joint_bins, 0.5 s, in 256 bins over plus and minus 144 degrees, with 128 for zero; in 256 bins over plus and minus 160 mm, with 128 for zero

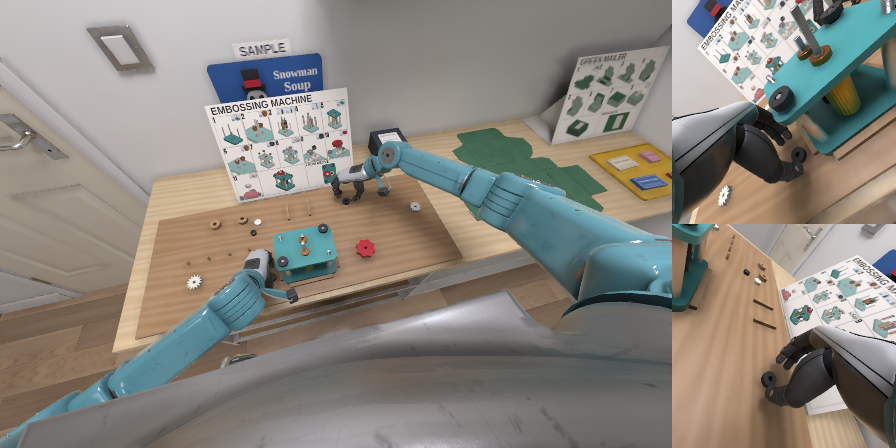R joints 54 32 -65 63 86 -43 -42, 562 -168 50, 3 5 -100, 56 83 6, 38, tips 15 20 124, 24 73 125, 7 74 125. L joints 16 30 -60 122 -11 -83 66, 353 106 49, 5 0 -100, -100 -1 -5, 39, tips 16 -20 125, 24 -73 125, 7 -74 126. Torso joints 382. Base. Camera 112 -17 624, 52 -13 -85, -24 -97 0

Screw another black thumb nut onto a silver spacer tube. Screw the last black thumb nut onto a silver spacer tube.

127 126 129 124 129 129 124 87 129 132 128 128 126 128 128 126 128 127 127 128 124 127 132 129 81 128 123 128 128 131 127 128 131 128 128 128 128 128
